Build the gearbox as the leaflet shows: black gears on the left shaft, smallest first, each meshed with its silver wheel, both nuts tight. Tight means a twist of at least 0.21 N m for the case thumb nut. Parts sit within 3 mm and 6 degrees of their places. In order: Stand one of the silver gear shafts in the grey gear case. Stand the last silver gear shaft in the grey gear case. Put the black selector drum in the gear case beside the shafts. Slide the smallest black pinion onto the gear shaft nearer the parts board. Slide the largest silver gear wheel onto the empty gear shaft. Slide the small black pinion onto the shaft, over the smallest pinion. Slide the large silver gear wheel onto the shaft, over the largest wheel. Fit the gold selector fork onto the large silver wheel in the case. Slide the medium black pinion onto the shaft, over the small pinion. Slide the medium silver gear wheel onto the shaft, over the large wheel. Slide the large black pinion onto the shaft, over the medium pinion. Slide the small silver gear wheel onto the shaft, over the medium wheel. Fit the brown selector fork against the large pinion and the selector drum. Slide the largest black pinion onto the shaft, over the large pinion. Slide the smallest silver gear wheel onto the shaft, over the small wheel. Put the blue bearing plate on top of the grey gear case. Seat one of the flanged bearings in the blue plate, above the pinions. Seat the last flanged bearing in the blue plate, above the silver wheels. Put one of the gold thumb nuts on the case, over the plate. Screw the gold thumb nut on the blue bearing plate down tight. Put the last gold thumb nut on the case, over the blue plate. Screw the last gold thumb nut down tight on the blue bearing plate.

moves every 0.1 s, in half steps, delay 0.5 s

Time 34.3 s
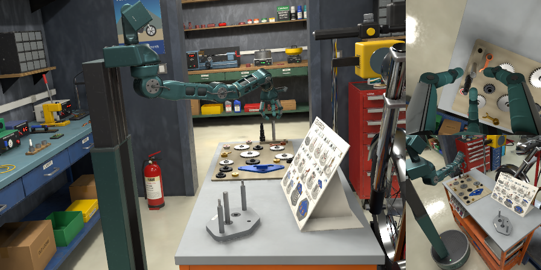C513 R582614806513599509470512405046t500469653i527516653m473516652e511570754

R500550503t500501500i499499500m501499500
R500562503501498498500t500506498i492496497m507496498
R502554501t500501500i499499500m501499500
R502540501t500502500i499499500m501499500
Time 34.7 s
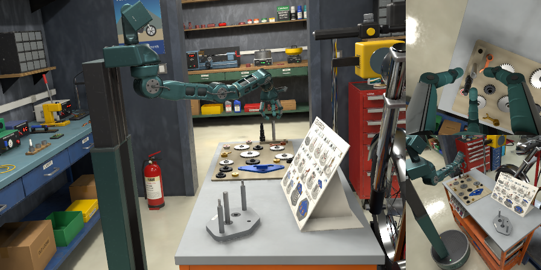C513 R582615806514599509470513405046t500469653i527516653m473516652e510570754

R502518501t500505501i496498501m504498501
R498508499t500511501i491495501m509495501
R498502499t500511500i490494500m510494500
Rt500504498i496498498m504498498
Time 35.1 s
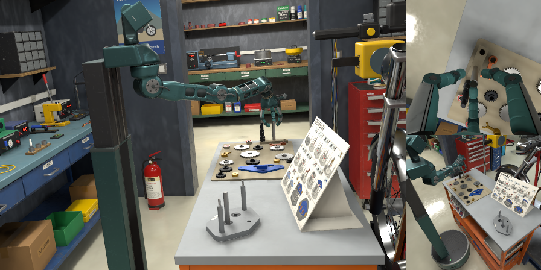C513 R581626807514599509473513405033t500475652i521512651m478513652e510572754

Rt500511495i487492493m513492493
Rt500516491i479488486m521488486
Rt500521489i474485482m526485482
Rt500520488i474485481m526485481
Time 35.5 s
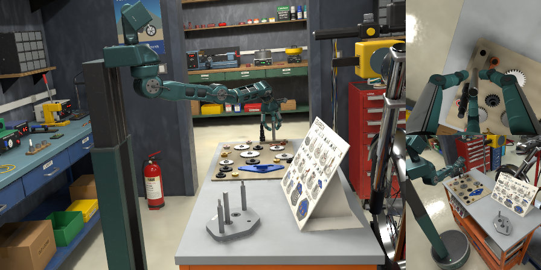C513 R582630807515598509473513405020t500483653i516509653m483510653e510572754

Ri474485481m526485481
R500494500
R500478500
R500464500
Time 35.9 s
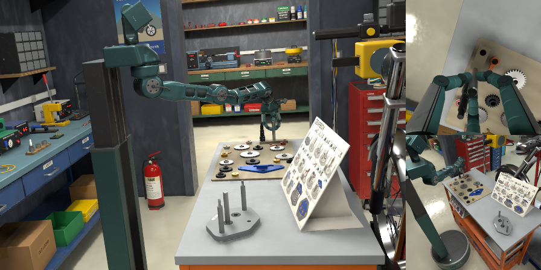C513 R582630807514599509473513405010t500488651i512507651m488507651e510572754

R500460500
R500464500
R500478500
hold
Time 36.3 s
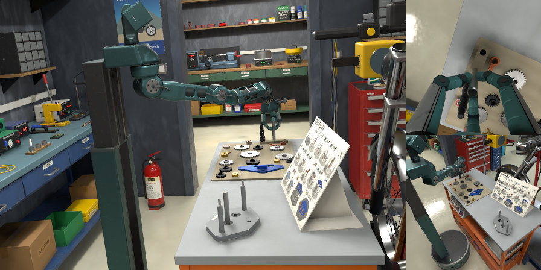C513 R581629807514599509473513405009t500489651i512507651m488507651e510572754

hold
R494498478500504500500
R487498453502510501500
R481498424503518502500
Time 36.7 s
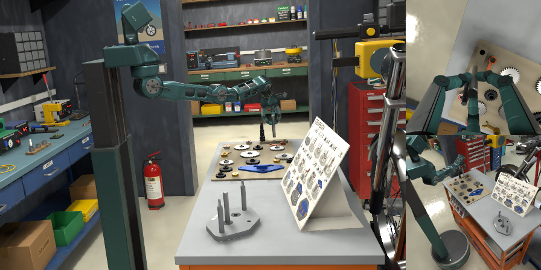C513 R582622807515598509473513405009t500489651i512507651m488507651e510572754

R475496405502522504500
R470498394502526504500
R470498394502528504500
R468498395502528504500
